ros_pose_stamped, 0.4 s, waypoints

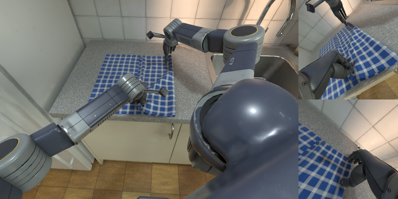R 574 -615 61, 0 -1 -100, 70 -71 0, 70, tips 15 4 125, 21 89 125, 4 90 125, -12 90 122, -27 91 108. L 426 -314 42, 1 -1 -100, -67 74 -1, 0, tips 14 -39 125, 22 -50 125, 3 -50 125, -13 -47 121, -28 -48 109. Camera 89 -53 574, 47 -42 -77, -67 -75 0
right_pose: {position: {x: 0.5745, y: -0.6148, z: 0.0609}, orientation: {x: 0.924, y: 0.381, z: -0.002, w: 0.002}}
right_gripper: {position: 0.0702}
right_thumb: {thumb_x: 0.0148, thumb_y: 0.0042, thumb_z: 0.1246}
right_index: {index_x: 0.0210, index_y: 0.0892, index_z: 0.1253}
right_middle: {middle_x: 0.0036, middle_y: 0.0896, middle_z: 0.1253}
right_ring: {ring_x: -0.0125, ring_y: 0.0899, ring_z: 0.1216}
right_little: {little_x: -0.0273, little_y: 0.0914, little_z: 0.1084}
left_pose: {position: {x: 0.4258, y: -0.3141, z: 0.0421}, orientation: {x: -0.360, y: 0.933, z: -0.007, w: 0.002}}
left_gripper: {position: 0.0000}
left_thumb: {thumb_x: 0.0138, thumb_y: -0.0392, thumb_z: 0.1252}
left_index: {index_x: 0.0221, index_y: -0.0497, index_z: 0.1255}
left_middle: {middle_x: 0.0030, middle_y: -0.0496, middle_z: 0.1250}
left_ring: {ring_x: -0.0126, ring_y: -0.0466, ring_z: 0.1212}
left_little: {little_x: -0.0276, little_y: -0.0485, little_z: 0.1092}

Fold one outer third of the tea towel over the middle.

right_pose: {position: {x: 0.5745, y: -0.6150, z: 0.0608}, orientation: {x: 0.924, y: 0.381, z: -0.001, w: 0.002}}
right_gripper: {position: 0.0704}
right_thumb: {thumb_x: 0.0149, thumb_y: 0.0039, thumb_z: 0.1245}
right_index: {index_x: 0.0211, index_y: 0.0895, index_z: 0.1253}
right_middle: {middle_x: 0.0036, middle_y: 0.0899, middle_z: 0.1253}
right_ring: {ring_x: -0.0125, ring_y: 0.0897, ring_z: 0.1217}
right_little: {little_x: -0.0273, little_y: 0.0913, little_z: 0.1087}
left_pose: {position: {x: 0.4277, y: -0.3140, z: 0.0439}, orientation: {x: -0.379, y: 0.924, z: -0.039, w: -0.025}}
left_thumb: {thumb_x: 0.0203, thumb_y: -0.0778, thumb_z: 0.1050}
left_index: {index_x: 0.0181, index_y: -0.0284, index_z: 0.1153}
left_middle: {middle_x: 0.0047, middle_y: -0.0410, middle_z: 0.1201}
left_ring: {ring_x: -0.0126, ring_y: -0.0464, ring_z: 0.1211}
left_little: {little_x: -0.0275, little_y: -0.0485, little_z: 0.1092}
